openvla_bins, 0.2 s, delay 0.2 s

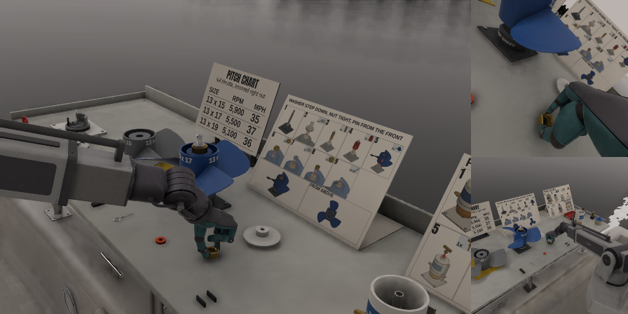R -53 212 1108, -3 92 39, 68 -27 68, 6, tips 15 27 122, 16 63 122, 7 32 77, -8 29 69, -16 30 60. Base. Camera 1470, 4 -92 -39

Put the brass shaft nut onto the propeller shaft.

130 98 115 128 128 128 0 128 128 128 128 128 128 128 128 127 128 128 128 128 128 127 128 128 128
